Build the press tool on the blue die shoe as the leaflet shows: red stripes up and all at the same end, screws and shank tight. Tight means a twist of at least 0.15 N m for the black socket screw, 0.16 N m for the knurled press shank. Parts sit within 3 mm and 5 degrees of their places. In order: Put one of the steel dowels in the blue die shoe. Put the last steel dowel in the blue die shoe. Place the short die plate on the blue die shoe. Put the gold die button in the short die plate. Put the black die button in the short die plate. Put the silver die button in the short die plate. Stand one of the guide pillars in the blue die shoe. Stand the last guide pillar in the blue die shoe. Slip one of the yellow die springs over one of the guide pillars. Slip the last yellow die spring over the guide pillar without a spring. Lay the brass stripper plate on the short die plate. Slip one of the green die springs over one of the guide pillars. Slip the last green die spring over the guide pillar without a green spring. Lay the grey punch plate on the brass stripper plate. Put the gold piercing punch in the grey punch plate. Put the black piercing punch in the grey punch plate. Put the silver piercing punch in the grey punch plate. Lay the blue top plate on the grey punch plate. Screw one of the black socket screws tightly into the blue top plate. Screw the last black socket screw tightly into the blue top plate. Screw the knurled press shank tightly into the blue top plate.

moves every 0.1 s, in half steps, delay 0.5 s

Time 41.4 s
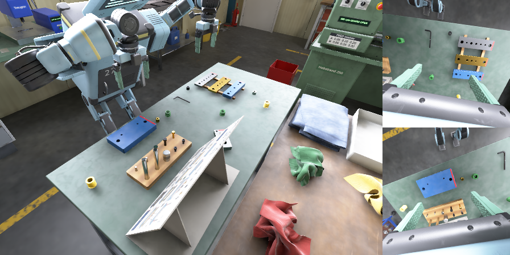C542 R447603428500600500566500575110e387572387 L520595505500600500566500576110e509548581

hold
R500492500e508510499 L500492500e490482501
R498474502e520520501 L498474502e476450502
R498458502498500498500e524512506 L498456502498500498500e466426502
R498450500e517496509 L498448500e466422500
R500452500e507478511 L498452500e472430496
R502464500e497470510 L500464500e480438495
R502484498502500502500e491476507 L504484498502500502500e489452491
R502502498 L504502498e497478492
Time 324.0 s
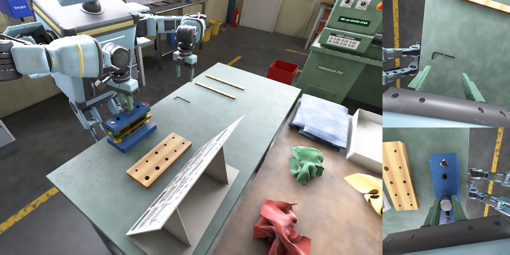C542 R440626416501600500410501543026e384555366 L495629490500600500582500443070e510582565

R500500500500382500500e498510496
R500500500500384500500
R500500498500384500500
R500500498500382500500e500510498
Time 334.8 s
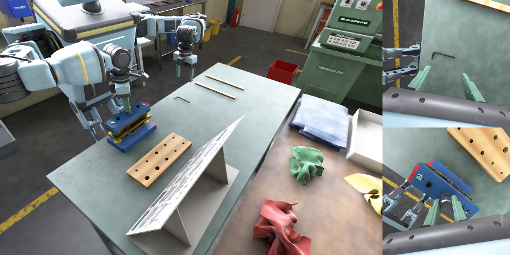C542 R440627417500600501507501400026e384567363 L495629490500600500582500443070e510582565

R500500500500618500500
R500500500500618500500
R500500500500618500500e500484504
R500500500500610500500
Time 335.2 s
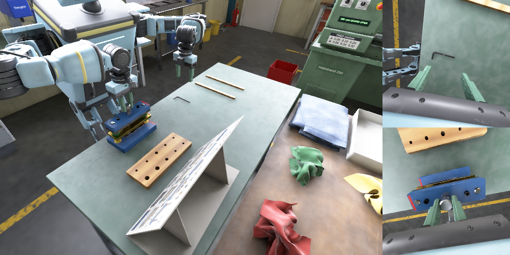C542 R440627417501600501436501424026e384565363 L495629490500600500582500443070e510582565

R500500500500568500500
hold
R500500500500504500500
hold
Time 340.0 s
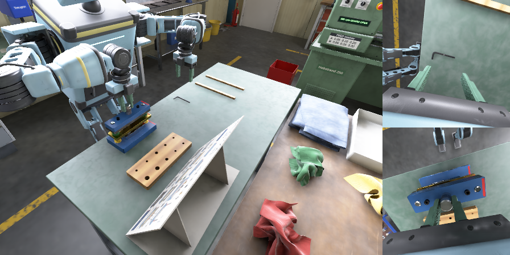C542 R439627417499600499576501565026e385572363 L495629490500600500582500443070e510582565

R498500500500620500500
R500500500500454500500
hold
hold
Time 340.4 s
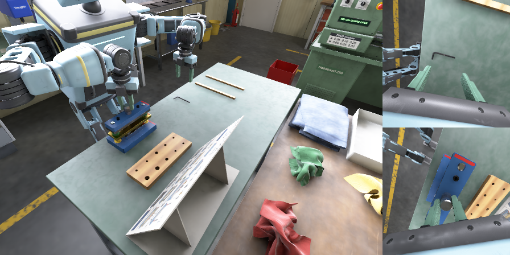C542 R439627417499600500600501494026e385571363 L495629490500600500582500443070e510582565

hold
hold
R500500500500548500500
R500500500500596500500e498488500
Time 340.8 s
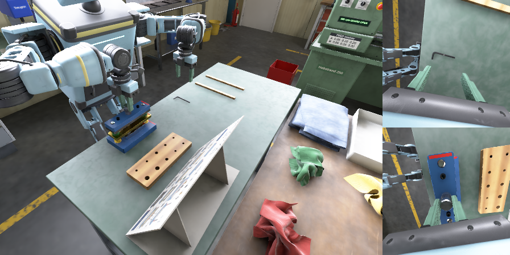C542 R439627417500600500593501462026e384570363 L495629490500600500582501443070e510582565

R500500502500616500500
R500500502500610500500
R500500500500570500500
hold
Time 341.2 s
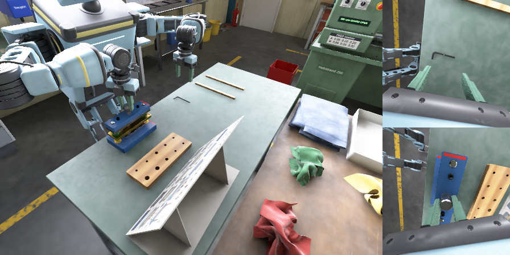C542 R439627417500600500595500468026e385571363 L495629490500600500582500443070e510582565

hold
hold
R498500500500502500534
hold
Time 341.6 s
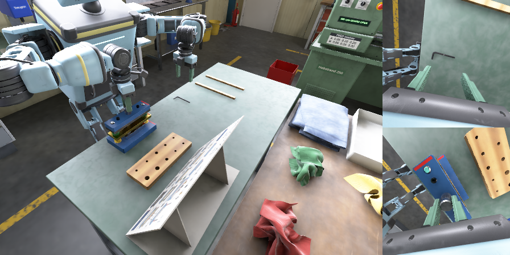C542 R439627418500600500554500416026e385569363 L495629490500600500582500443070e510582565

hold
hold
hold
hold
R500490500
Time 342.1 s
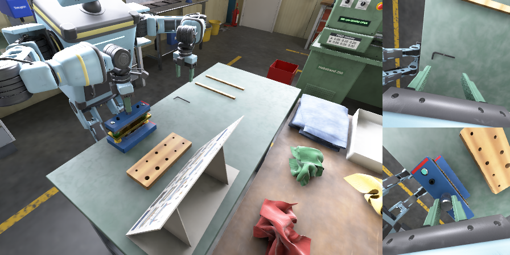C542 R439627418500600500550500413039e384569363 L495629490500600500582500443070e510582565

R500474500
R498460498
R494450494
R483450477e468472494
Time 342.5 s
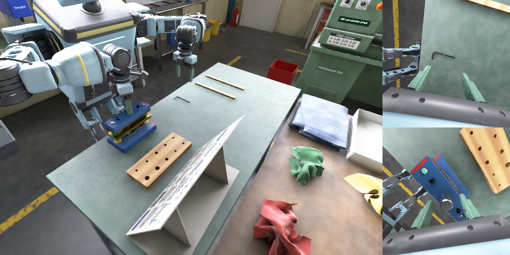C542 R439627418500600500549500413060e384569363 L495629490500600500582500443070e510582565

R465460450
R450470431
R447474424
R447476422
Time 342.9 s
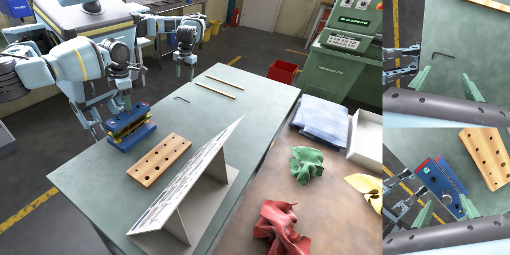C542 R439619417500600500549500413060e383565363 L495629490500600500582500443070e510582565

R447476422500500502500
R449478426e418504497
R451480429
R462494443
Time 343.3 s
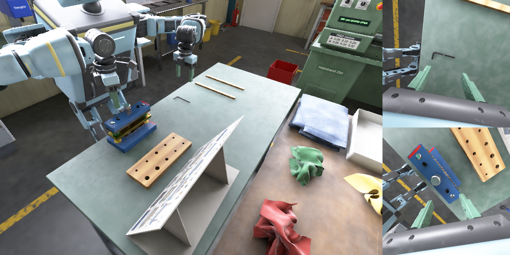C542 R431612406500600500549500413060e372563360 L495629490500600500582500443070e510582565

R478516466
R491522485
R498512496
hold
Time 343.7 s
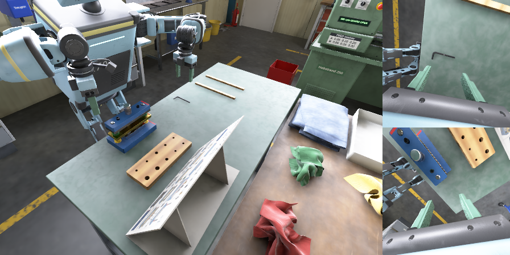C542 R420607389500600501549501413060e353566357 L495629490500600500582500443070e510582565

hold
hold
hold
hold
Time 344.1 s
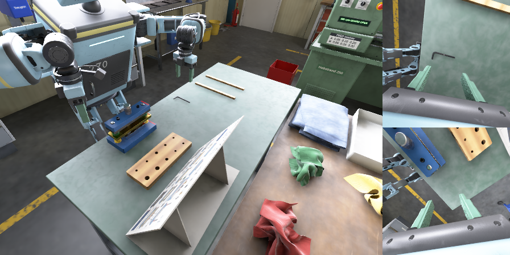C542 R415609383499600501549501413060e344568358 L495629490500600500582501443070e510582565

hold
hold
hold
hold
